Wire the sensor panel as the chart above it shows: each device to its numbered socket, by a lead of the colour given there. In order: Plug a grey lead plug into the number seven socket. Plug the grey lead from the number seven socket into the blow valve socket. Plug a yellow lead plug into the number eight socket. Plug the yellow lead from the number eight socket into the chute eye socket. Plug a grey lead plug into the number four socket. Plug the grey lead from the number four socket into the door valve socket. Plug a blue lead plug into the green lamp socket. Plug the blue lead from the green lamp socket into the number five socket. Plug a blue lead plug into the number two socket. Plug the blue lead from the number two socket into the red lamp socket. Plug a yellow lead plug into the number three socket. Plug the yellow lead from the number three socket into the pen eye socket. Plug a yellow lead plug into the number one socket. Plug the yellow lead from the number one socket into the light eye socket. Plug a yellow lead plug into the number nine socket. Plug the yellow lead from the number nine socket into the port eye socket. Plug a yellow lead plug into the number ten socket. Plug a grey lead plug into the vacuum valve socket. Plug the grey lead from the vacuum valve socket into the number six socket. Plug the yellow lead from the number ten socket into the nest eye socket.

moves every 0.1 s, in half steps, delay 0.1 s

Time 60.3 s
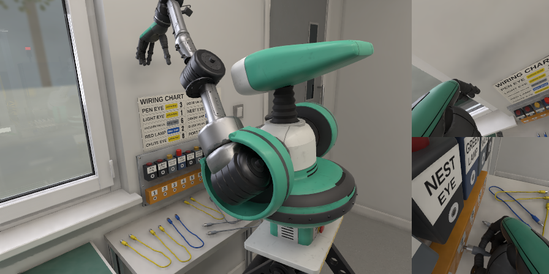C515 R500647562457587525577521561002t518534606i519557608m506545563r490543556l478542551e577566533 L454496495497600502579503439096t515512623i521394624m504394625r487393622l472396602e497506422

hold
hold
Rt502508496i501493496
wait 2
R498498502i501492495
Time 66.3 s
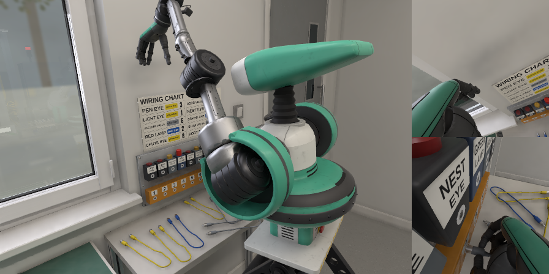C515 R499647564457587525577521560005t518532607i519559609m506545563r490543556l478542551e576566533 L454496495497600502579503439096t515512623i521394624m504394625r487393622l472396602e497506422

Rt499490500i498510499m500499506r500497503l500498504
Rt499493500i498507499m500498507r500497505l501497504
Rt500499500i499503500m500499507r500499506l501499505
Rm500500506r500500505
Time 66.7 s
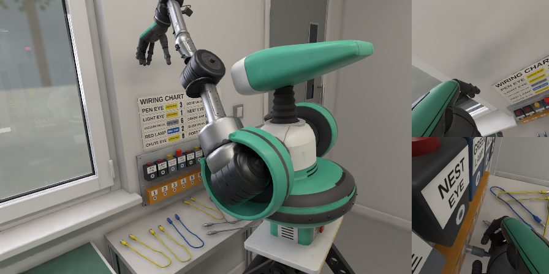C515 R499647564457587525577521560017t517523607i517568608m506543569r490540560l479539555e576566533 L454496495497600502579503439096t515512623i521394624m504394625r487393622l472396602e497506422

Rr500499503l500500503
Rr500500502
Rr500500502l500500502
hold
R500498498l500500501
R500492496
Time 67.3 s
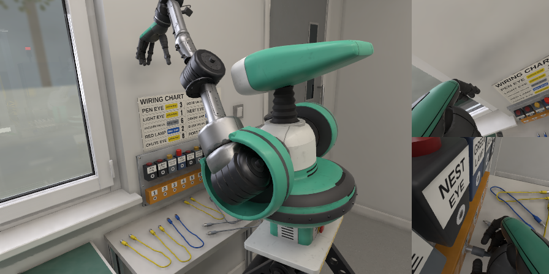C515 R499647564457587525577521560015t517525607i517568608m506543574r490540565l479539559e576566533 L454496495497600502579503439096t515512623i521394624m504394625r487393622l472396602e497506422

R502484494
R504478492
R509476490
R516480493
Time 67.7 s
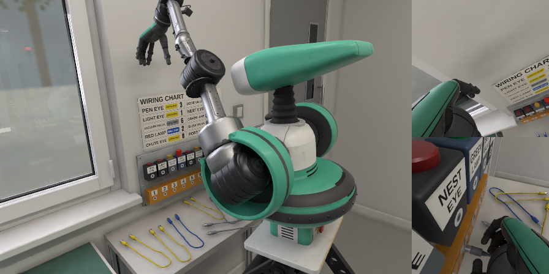C515 R500645563457587525577521560015t517525607i517568608m506543574r490540566l478539559e578565533 L454496495497600502579503439096t515512623i521394624m504394625r487393622l472396602e497506422

R528486498
R544490506
R553494517
R549498523502502498500
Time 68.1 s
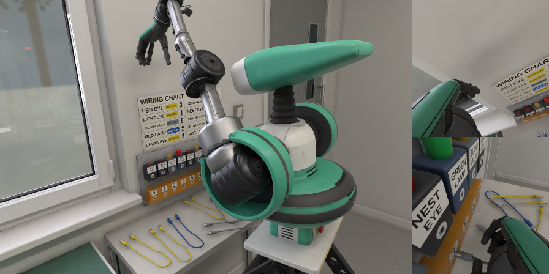C515 R506641562457587525577521560015t517525607i517568608m506543574r490540566l478539559e584563534 L454496495497600502579503439096t515512623i521394624m504394625r487393622l472396602e497506422

R539502526506502496500
R532512530510504493500
R530524532512506493500
R528534532512506493500
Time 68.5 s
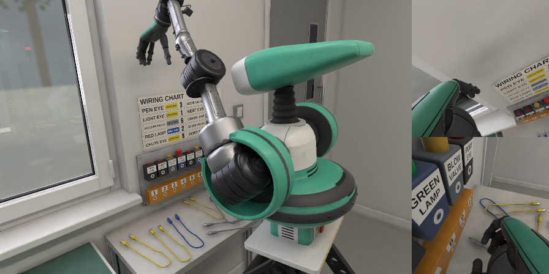C515 R515642568460587529578516560015t517525607i517568608m506543574r490540566l478539559e591563533 L455496495497600502579503439096t515512623i521394624m504394625r487393622l472396602e497506422

R526542530513504491500
R523544523513504491500
R517544517512506493500
R511542513510504495500
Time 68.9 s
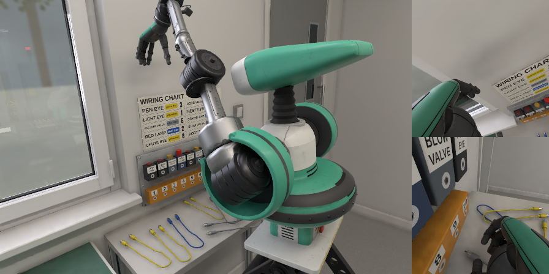C515 R521651575466586539581506558015t517525607i517568608m506543574r490540566l478539559e588567533 L454496495497600502579503439096t515512623i521394624m504394625r487393622l472396602e497506422

R506536508506502496500e474512499
R502530508 Le500500500
R498526508
R496522504
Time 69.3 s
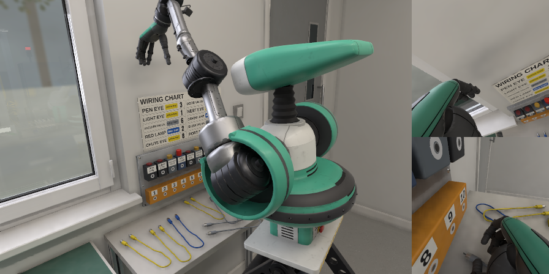C515 R522659578470585544583501556015t517525607i517568608m506543574r490540566l478539559e583570533 L454496495497600502579503439096t515512623i521394624m504394625r487393622l472396602e498506422

R496512502
hold
hold
R500500500
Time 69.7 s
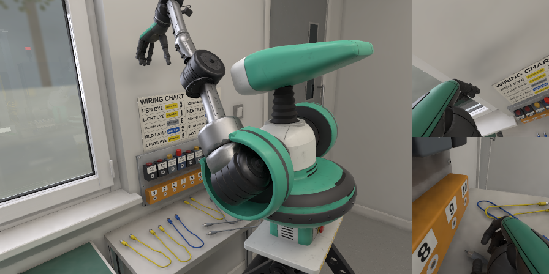C515 R522662578470585544583501556015t517525607i517568608m506543574r490540566l478539559e581572533 L454496495497600502579503439096t515512623i521394624m504394625r487393622l472396602e497506422

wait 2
R498500500
R498502500
R498504498
R498506498
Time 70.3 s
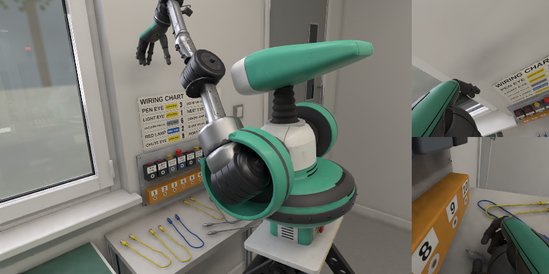C515 R521663578470585544583501556015t517525607i517568608m506543574r490540566l478539559e581572533 L454496495497600502579503439096t515512623i521394624m504394625r487393622l472396602e497506422

R498508500
R500510500
R500510500
R500510500
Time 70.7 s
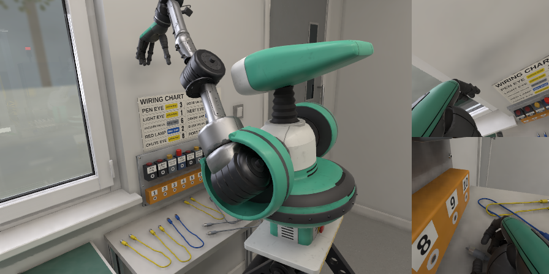C515 R521665578470585543583501556015t517525607i517568608m506543574r490540566l478539559e580573532 L454496495497600502579503439096t515512623i521394624m504394625r487393622l472396602e497506422

R500510500502500500500
R500510500
R500510500
R500510500
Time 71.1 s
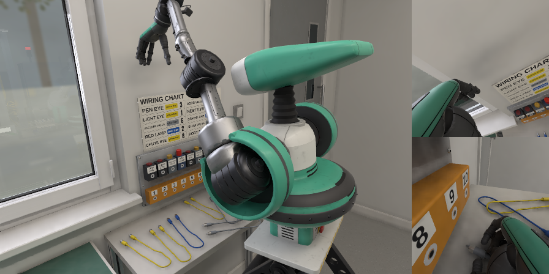C515 R521667578470584544583500556015t517525607i517568608m506543574r490540566l478539559e579574532 L454496495497600502579503439096t515512623i521394624m504394625r487393622l472396602e497506422

R500510500
R500508500
R502508498
R502506498
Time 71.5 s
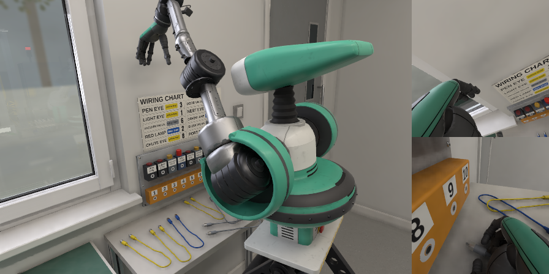C515 R521669578470584544583500556015t517525607i517568608m506543574r490540566l478539559e578575532 L454496495497600502579503439096t515512623i521394624m504394625r487393622l472396602e497506422

R500498500
R500498500t499500500
hold
hold
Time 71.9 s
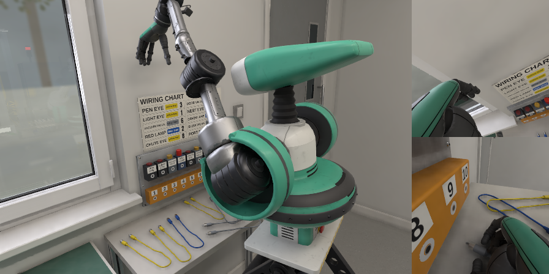C515 R521669578470584544583500556015t517525607i517568608m506543574r490540566l478539559e578575532 L454496495497600502579503439096t515512623i521394624m504394625r487393622l472396602e497506422

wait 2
Rt500503500i500497500
Rt501505500i501495500
Ri501495500
Rt500503500i501495500
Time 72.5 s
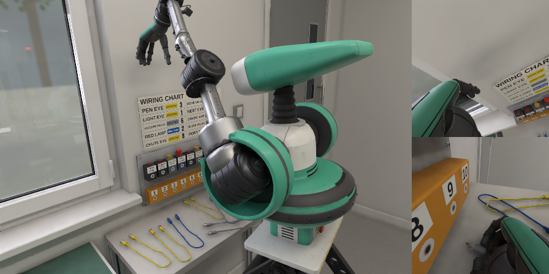C515 R521669578470584544583500556010t518529607i518565608m507543574r490540566l478539559e578575532 L454496495497600502579503439096t515512623i521394624m504394625r487393622l472396602e497506422

Rt500502500i501495500
Ri500495500
Rt500502500i500495500
Rt500503500i500495500
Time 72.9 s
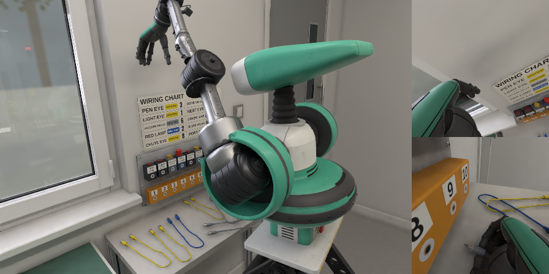C515 R521669578470584544583500556005t518531607i518559608m507543574r490540566l478539559e578575532 L454496495497600502579503439096t515512623i521394624m504394625r487393622l472396602e497506422

Rt500500499i500499499
Rt500503498i501496498m500500499r500500499l500500499
Rt500506497i501494497m500500497r500500497l501500497
Rt500507497i501493497
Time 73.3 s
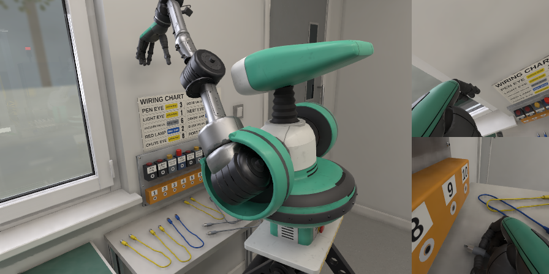C515 R521669578470584544583500556003t517532606i519557608m507543573r490540565l478539559e578575532 L454496495497600502579503439096t515512623i521394624m504394625r487393622l472396602e497506422

Rt501507497m500500497r500500497
Rt501508496i502492495m500500497r500500497l500500498
R502496498t502513493i503487492m500500497l500500498
R502490498t502516491i503484490m500500497r500500497l500501498
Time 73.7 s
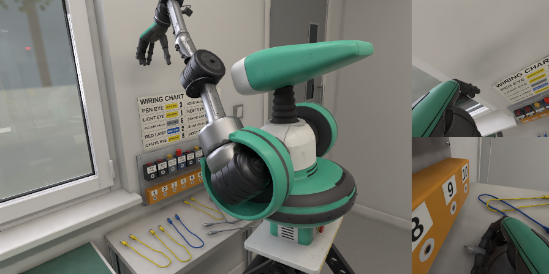C515 R521669578470584544583500556001t517534606i519557608m507543569r490540561l479539556e578575532 L454496495497600502579503439096t515512623i521394624m504394625r487393622l472396602e497506422

R502484498t502516491m500500497r500501497l501501498
R502478496i504483489m500500497l500501498
R504474494m500500497r500501498l500501498
R504468494498498500500m500501498r500501498
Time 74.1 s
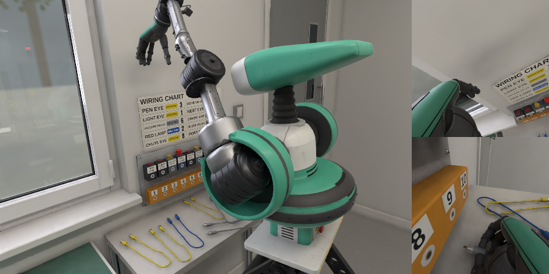C515 R522665578470584544583500556001t517534606i519557608m507543565r490541558l479540553e580574532 L454496495497600502579503439096t515512623i521394624m504394625r487393622l472396602e497506422

R504460496496496502500
R506456498496496504500m500501499r500501499l500501499
R506454498496496504500
R506456498496496502500
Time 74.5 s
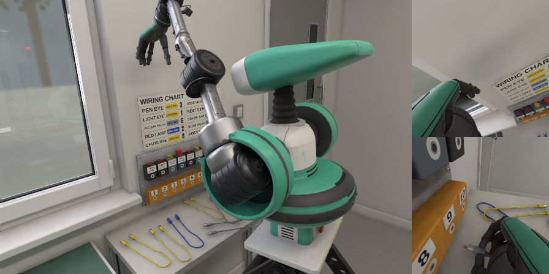C515 R523657577467585541581503558001t517534606i518557608m507544564r490542557l478542552e586570533 L454496495497600502579503439096t515512623i521394624m504394625r487393622l472396602e497506422

R504456498496496502500m500501499r499501499
R502456498496496504500
R502454500496494504500
R504454500496494504500
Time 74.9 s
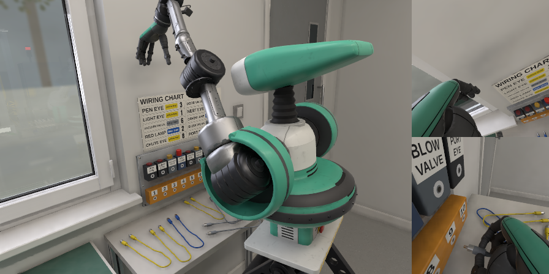C515 R523647576464585537579507561002t517534606i518557608m507545563r490543556l478542551e593566533 L454496495497600502579503439096t515512623i521394624m504394625r487393622l472396602e497506422

R504452498496496504500
R502452498496496504500
R504456500496496504500
R504458500496496504500
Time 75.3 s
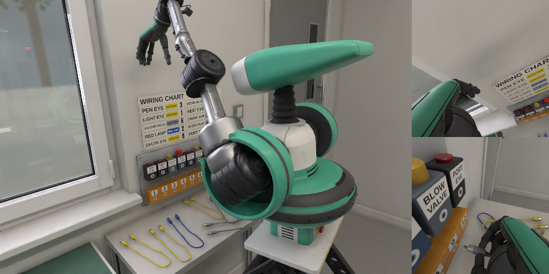C515 R524637576460586533577511563002t517534606i518557608m507545562r489543556l478542551e600562532 L454496495497600502579503439096t515512623i521394624m504394625r487393622l472396602e497506422

R504458500496496502500
R504458502496496502500
R504458502496494504500
R502460500496494504500
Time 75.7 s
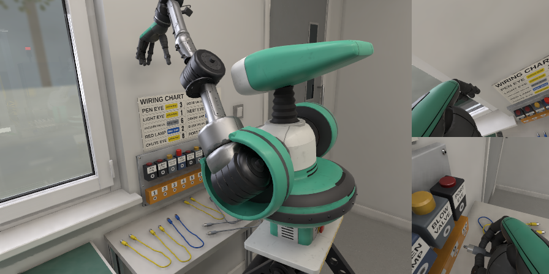C515 R525628576458586529574514565002t517534606i518557608m507545562r489543556l478542551e605560530 L454496495497600502579503439096t515512623i521394624m504394625r487393622l472396602e497506422

R500466500496496504500
R500472502
R496478508
R489484509
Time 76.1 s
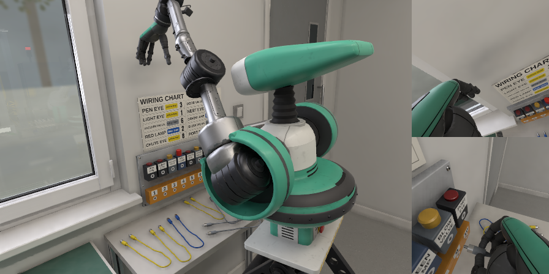C515 R525621576455585526572518567002t517534606i518557608m507545562r489543556l478542551e609559529 L454496495497600502579503439096t515512623i521394624m504394625r487393622l472396602e497506422

R489488509
R492492508
R496494504
hold
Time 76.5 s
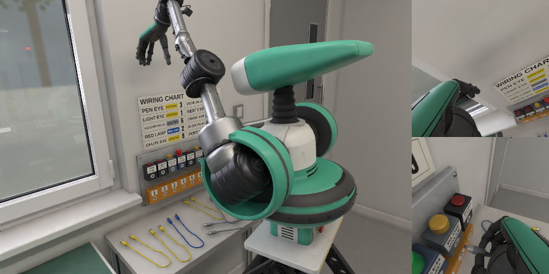C515 R523619578455585526572518567002t517534606i518557608m507545562r489543556l478542551e607559530 L454496495497600502579503439096t515512623i521394624m504394625r487393622l472396602e497506422

hold
hold
hold
hold
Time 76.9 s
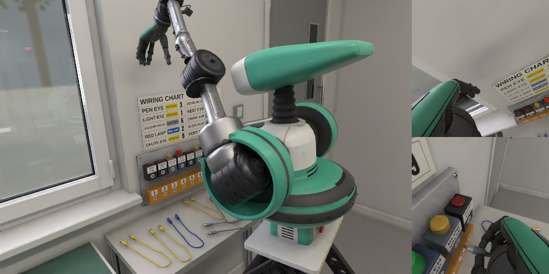C515 R523619578455585526572517567002t517534606i518557608m507545562r489543556l478542551e607558530 L454496495497600502579503439096t515512623i521394624m504394625r487393622l472396602e497506422

hold
hold
hold
hold
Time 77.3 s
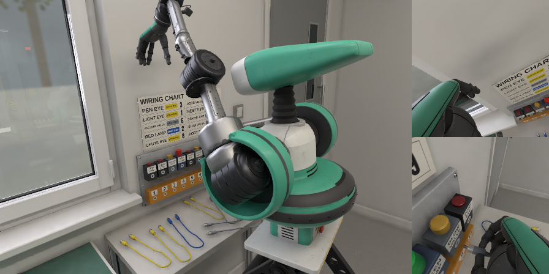C515 R523619578455585526572517567002t517534606i518557608m507545562r489543556l478542551e607558530 L454496495497600502579503439096t515512623i521394624m504394625r487393622l472396602e497506422

R500500500
hold
R500500502
R498500502498500500500
R498500502
R498500502
R498500504500502498500
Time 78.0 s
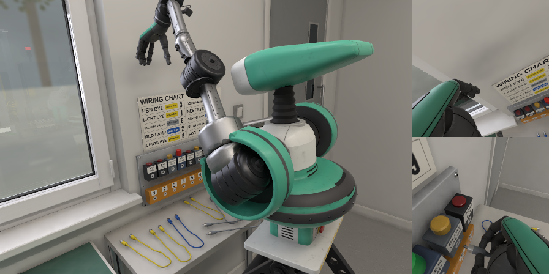C515 R523619579455586526572518567002t517534606i518557608m507545562r489543556l478542551e607558530 L454496495497600502579503439096t515512623i521394624m504394625r487393622l472396602e497506422

R496500504498502498500
R496500504498502498500
R498500504498502498500
R498500504498502498500e490492503
